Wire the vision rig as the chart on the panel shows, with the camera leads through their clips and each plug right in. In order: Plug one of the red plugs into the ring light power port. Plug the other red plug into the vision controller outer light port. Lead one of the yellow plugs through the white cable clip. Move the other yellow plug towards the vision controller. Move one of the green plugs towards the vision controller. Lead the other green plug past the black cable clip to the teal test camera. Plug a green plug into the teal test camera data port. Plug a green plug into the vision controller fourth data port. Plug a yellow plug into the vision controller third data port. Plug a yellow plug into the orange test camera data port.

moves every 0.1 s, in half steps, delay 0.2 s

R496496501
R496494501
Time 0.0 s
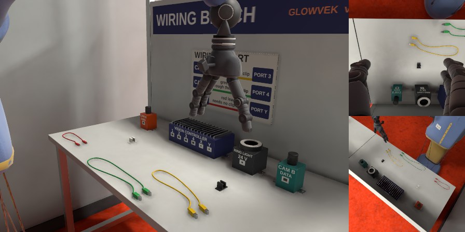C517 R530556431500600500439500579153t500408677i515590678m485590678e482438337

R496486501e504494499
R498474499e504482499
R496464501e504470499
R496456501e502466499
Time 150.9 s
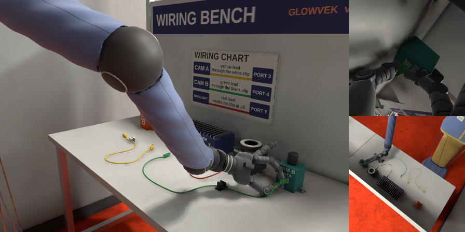C517 R590622467594533509520424562068t500476678i515627655m485504671e478513380

R498496501t500520492
R498496501
Rt500502498
Rt500501498
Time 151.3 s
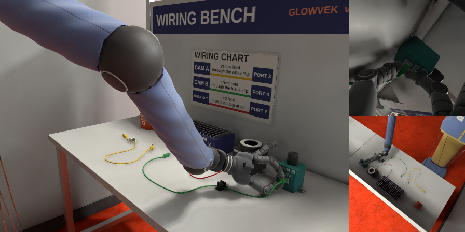C517 R589622466594533509520424562065t500479678i515627655m485506672e478512380

Rt500487499m500514504
Rt500488497m500516505
Rt500487497m500518506
Rt500497500m500509503
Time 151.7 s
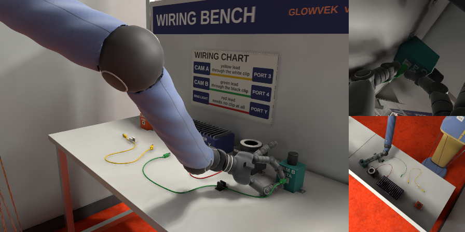C517 R590622467594533510520424562078t500469676i515627655m485513674e478512380

Rt500502502m500505503
Rt500505503m500505503
Rm500503503
Rm500502502
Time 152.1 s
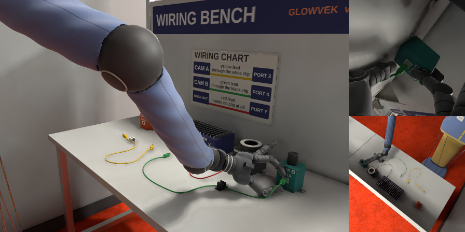C517 R589622466594533510521424562082t500468677i515627655m485518677e478512379

Rm500501502
Rm500500501
Rm500500499
hold
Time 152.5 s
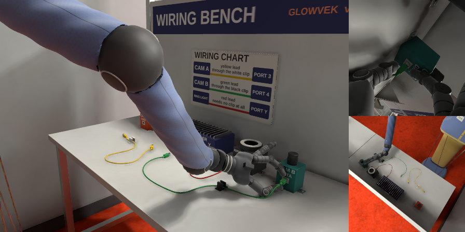C517 R589622466594533510521424562079t500470678i515627655m485516678e478512379

Rm500501497
Rm500502497
Rm500502499
R498494499502500501500m500501502
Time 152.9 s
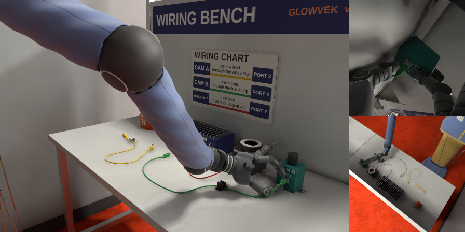C517 R590622467594533510521424562079t500470678i515627655m485516675e478512379

R497496497506502505500m500500503
R496496493507502508500m500496502
R495498491508502512500m500495502
R495496489510502512500m500499502
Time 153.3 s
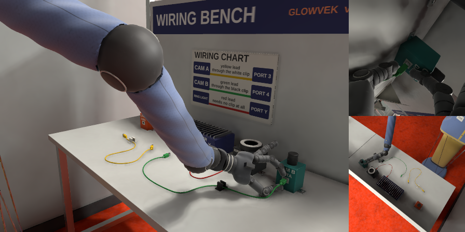C517 R589622466593536510524423559079t500470678i515627655m485517677e478511377

R493496490509502510500m500501501
R491492490506502507500m500502500e499490488
R490492493504500505500e499490490
R490494495m500501500e501496496
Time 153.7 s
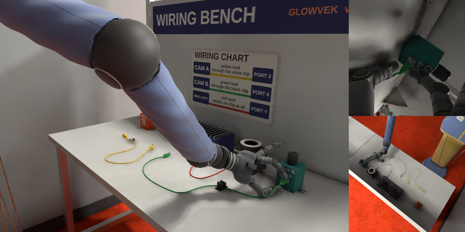C517 R589622464590542511530421554078t500471678i515627655m485515678e477509373

R492496494m500501500
hold
R495496497
hold
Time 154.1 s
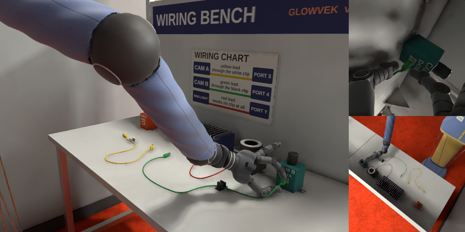C517 R588622463590543511531421553078t500471678i515627655m485516678e477507372

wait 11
Rt500507499m500496500
Rt500513499m500481492
hold
Rm500483491
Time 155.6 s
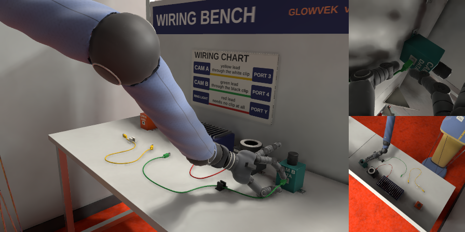C517 R587622463590543511531421553070t500477677i515627655m485511677e477507371

Rm500482490
Rm500482490
Rt500510496m500483489
R498498501500500500500t500516494m500483490
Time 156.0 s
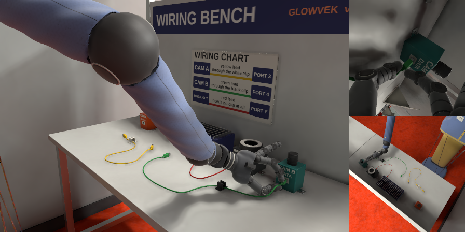C517 R587621463590543511531421553065t500478679i515627655m485504673e477507371

Rt500522491m500483490
Rt500526488m500483489
Rt500528486
Rt500528486
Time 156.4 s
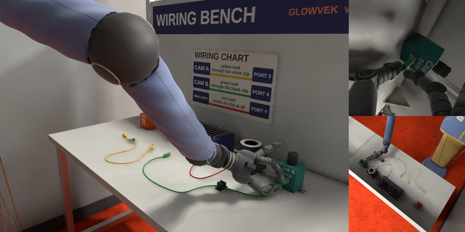C517 R587621462590542511531421553063t500481678i515627655m485504672e477508371

hold
hold
R501500504
R504500505
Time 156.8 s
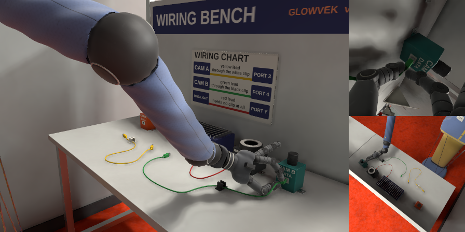C517 R587621462590542511531421553060t500485676i515627655m485507672e477508371

R504498507
R507498510t500498501
R510498514t500497502
R511498516500498500500
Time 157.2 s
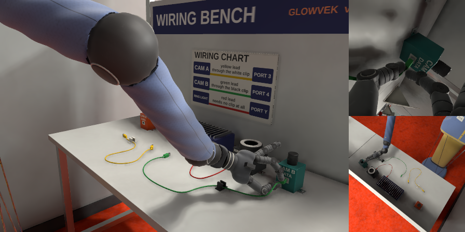C517 R587621462590542511531421553061t500484676i515627655m485506672e477508372

R509496516t500507498
R508496514t500518495
R511496516t500527490
R511496516
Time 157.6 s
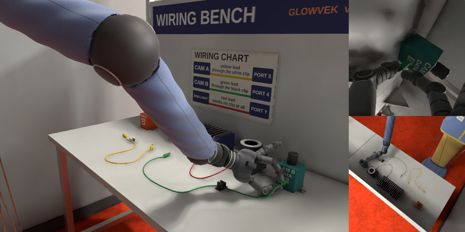C517 R589621464590542511531421553067t500473680i515627655m485497668e477508373

R511496518
R513496517t500518494
Rt500526490
Rt500528488
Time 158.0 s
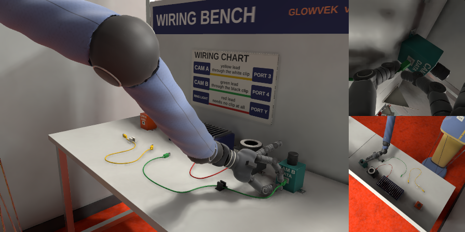C517 R589621464590543510531422554066t500474680i515627655m485498667e477509373

R511496518
hold
Rt500529488
R511494518
R511490518
hold
R510490520
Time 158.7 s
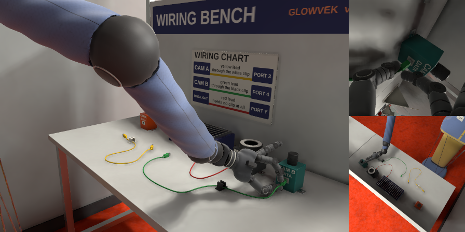C517 R589621464590543510532422554066t500474679i515627655m485498667e477509374

R509494522
R508500521
R508504514
R510504507
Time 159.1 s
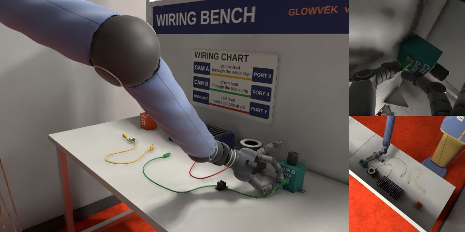C517 R589621466590543510531422554066t500475679i515627655m485499667e478509374

R512500507
R511496509
R509496510
hold
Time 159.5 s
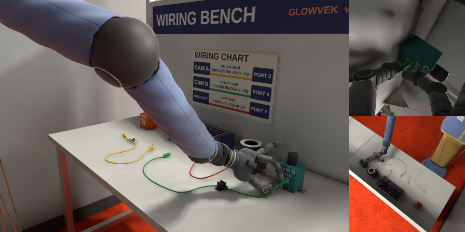C517 R589621465590542510531421553065t500476678i515627655m485500667e477509374

R509496510
hold
hold
R506496505
R498496501500500500500
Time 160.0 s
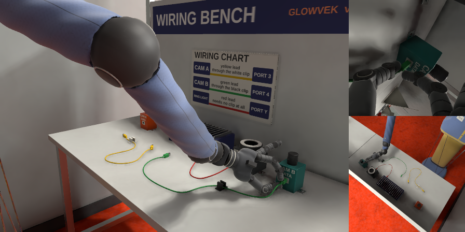C517 R589621465590543510531421553065t500476678i515627655m485500667e477509374

R496496499
hold
hold
Rt500502499m500489495
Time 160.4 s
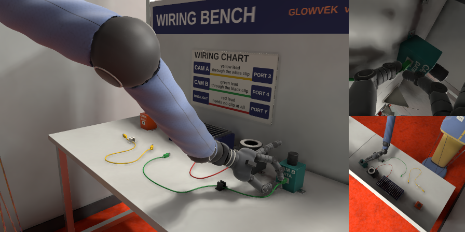C517 R589621465590543510531422553064t500478678i515627655m485502669e477509373

Rt500485499m500517507
Rt500486498m500518508
R498498501500500500500t500487498m500519508
Rt500497499m500509504
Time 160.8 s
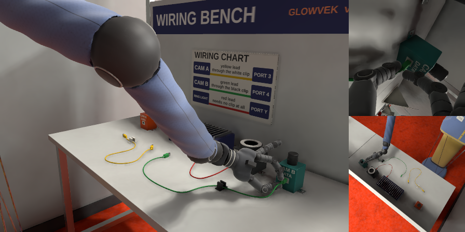C517 R589621465590543510531421553073t500472678i515627655m485507672e477509373

Rt500505500m500499501
Rt500507501m500496501
Rt500506500m500495500
hold
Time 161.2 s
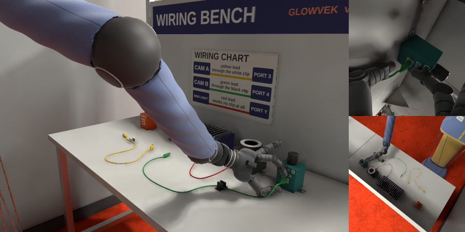C517 R589621465590543510531421553084t500467676i515627655m485519678e477509373

Rt500502500
hold
hold
R486488508
R473480516e503494503
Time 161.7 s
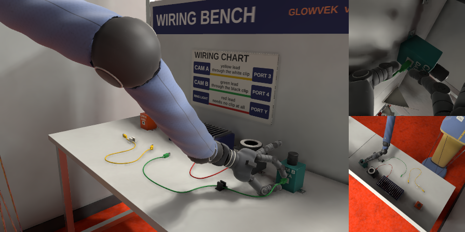C517 R589621465590543510531421553077t500472677i515627655m485515678e477509373

R464470519
R462464513
R474474505
R490488501
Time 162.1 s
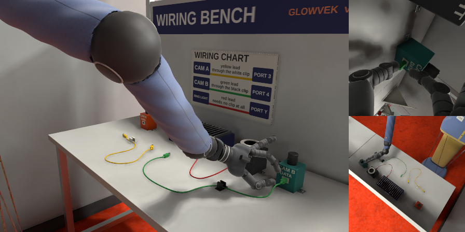C517 R582616468590543510531421553077t500472677i515627655m485515678e477506371

hold
R499498502
hold
hold
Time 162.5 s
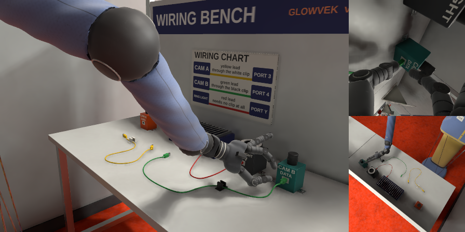C517 R582615469590543510531421553077t500472677i515627655m485515678e477506371

R470488475
R443482454
R433478442e483472449
R437480448e485472456
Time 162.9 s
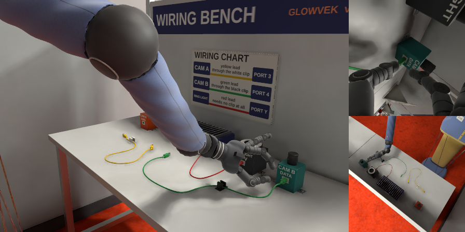C517 R576613464590543510532421553077t500472677i515627655m485515678e475503365

R461486468
hold
hold
R498498501
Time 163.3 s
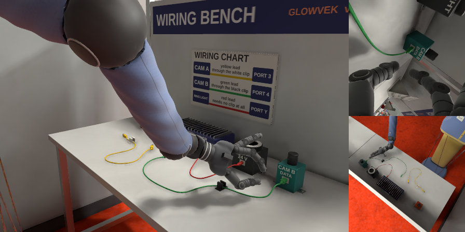C517 R568611457590543510531421553077t500472677i515627655m485515678e473499359

hold
hold
hold
R496496499
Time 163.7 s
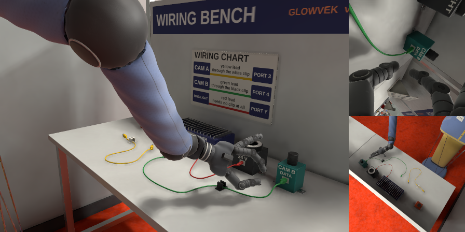C517 R568611457590543510531421553077t500472677i515627655m485515678e473499359

hold
hold
hold
B500502500
B498511500
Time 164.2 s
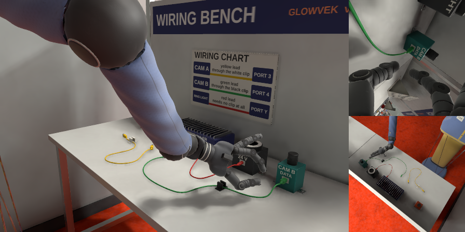C517 R568611457590543510531421553077t500472677i515627655m485515678e473499359

B496523500
B494534500
B492544500
B490553500
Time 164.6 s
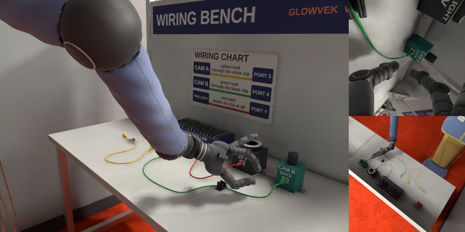C517 R561612462590543510531421553077t500472677i515627655m485515678e466499364

B489559500
B489563500
B489564500
B489562500
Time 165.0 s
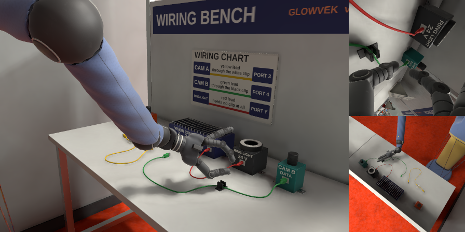C517 R538611480590543510531421553077t500472677i515627655m485515678e446499380

B489559500
B490553500
B492545500
B494535500
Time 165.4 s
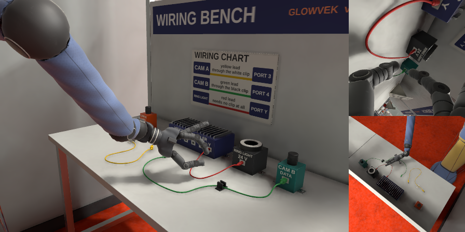C517 R521611494590542510531421553077t500472677i515627655m485515678e426499396

B496523500
B498511500
hold
hold
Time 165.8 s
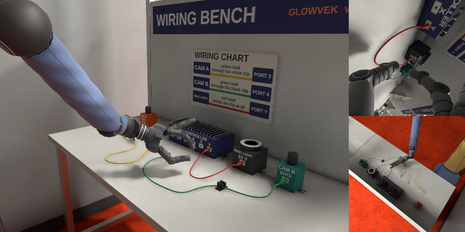C517 R513611501590542510531421553077t500472677i515627655m485515678e418499403

hold
R493490504
hold
hold
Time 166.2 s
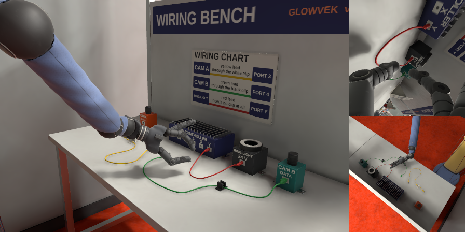C517 R513611501590543510531421553077t500472677i515627655m485515678e418499403

hold
hold
R498496499512498505500
R494496502524496512500
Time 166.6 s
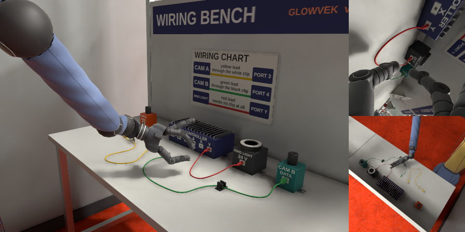C517 R513611501590543510531421553077t500472677i515627655m485515678e418499403

R486496508539494518500
R475500520549492525500
R460508535555492532500
R450512550559492537500e490486480
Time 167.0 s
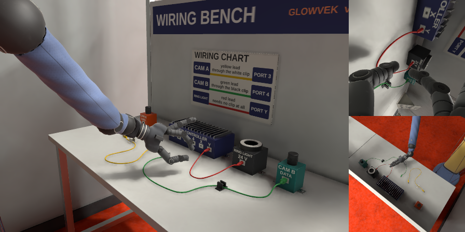C517 R510612504584549525540414533077t500472677i515627655m485515678e415495397

R441516561555492540500e495494491
R437516564552494543500e497502497
R439518562552494549500e501504502
R445516556551494554500
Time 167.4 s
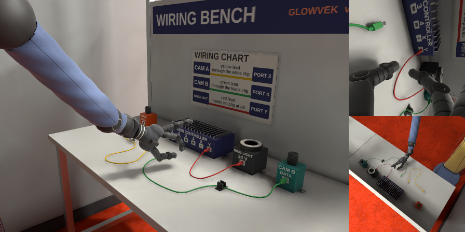C517 R498616516567555549563423500077t500472677i515627655m485515678e413494394

R455514546547494555500
R463512536540494553500
R474508524531494543500
R484502515522496531500
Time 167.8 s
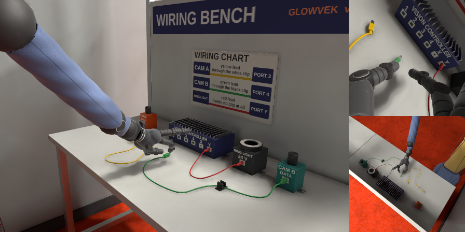C517 R488620527543556570588456481077t500472677i515627655m485515678e413496395

R490500509511496518500
hold
hold
R496496499
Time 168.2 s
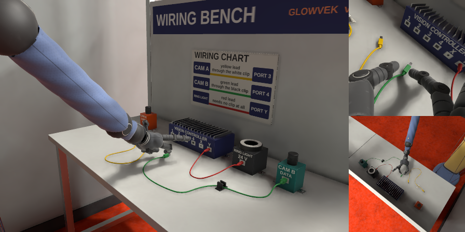C517 R486621530533554577594472479077t500472677i515627655m485515678e414497395

hold
hold
R499498502
R497498505
hold
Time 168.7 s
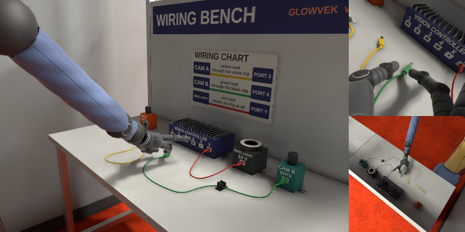C517 R486621529533554577594472479077t500472677i515627655m485515678e414497396

hold
hold
R513506509500506500500
R528514517500510500500
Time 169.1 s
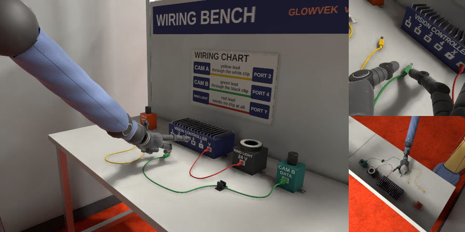C517 R486621530533554577594472479077t500472677i515627655m485515678e414497396

R523520516499508498500
R511518509
R503516503e508512519
R500510500500502500500e506508515
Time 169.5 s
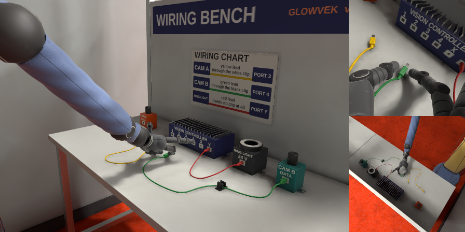C517 R491625533537555575593472475077t500472677i515627655m485515678e415502400

hold
hold
Rt500499499
hold
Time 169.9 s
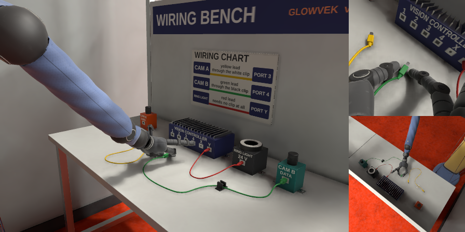C517 R491627533537554575592472474076t500473675i515627655m485515678e416502401

hold
Rt500498500
R498498499t500498501
Rt500498502
R496498499t500499503
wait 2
Rt500501500m500487494
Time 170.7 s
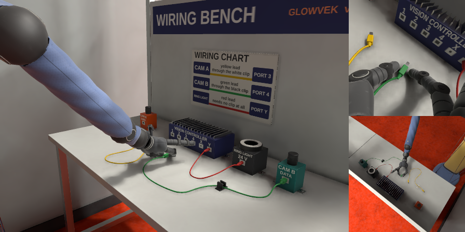C517 R491626533538554575592472474076t500473677i515627655m485515678e416502401

Rt500506499m500483492
Rt500511498m500485492
Rt500513497m500489493
Rt500514496m500485491
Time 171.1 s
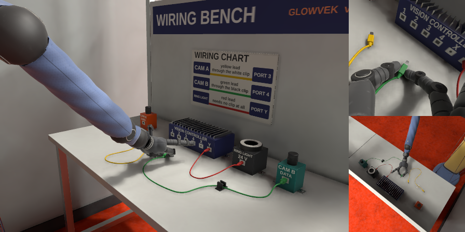C517 R491627533537554575592472474067t500476677i515627655m485504673e416502401

Rt500513495m500484490
hold
Rt500511494
Rt500510494
